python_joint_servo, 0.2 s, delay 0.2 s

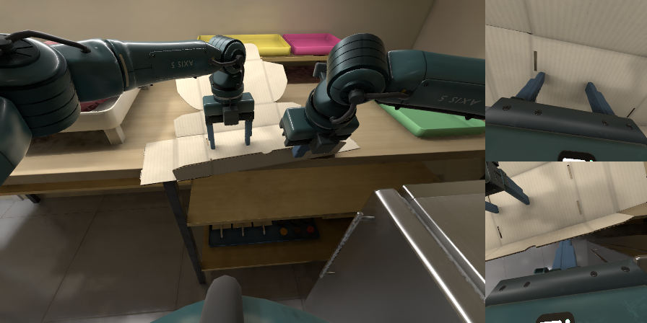R joints 101 47 -88 123 -101 85 -110, 446 -146 68, 41 5 -91, 11 -99 0, 0. L joints 103 0 -109 54 -68 83 -123, 559 -6 15, 0 0 -100, 12 -99 0, 79. Torso joints 261. Base. Head -4 42. Camera 112 -6 346, 74 -5 -67, -7 -100 0
right.servo_j([1.769, 0.820, -1.544, 2.146, -1.766, 1.490, -1.917])
right.gripper.move(0.000)
left.servo_j([1.801, 0.007, -1.899, 0.944, -1.193, 1.449, -2.149])
left.gripper.move(0.079)
torso.move(0.261)
base.move(0.000, 0.000, 0.000)
head.move(-0.071, 0.732)

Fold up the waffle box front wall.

right.servo_j([1.760, 0.806, -1.545, 2.078, -1.775, 1.475, -1.968])
left.servo_j([1.788, 0.008, -1.904, 0.946, -1.195, 1.442, -2.157])
left.gripper.move(0.090)
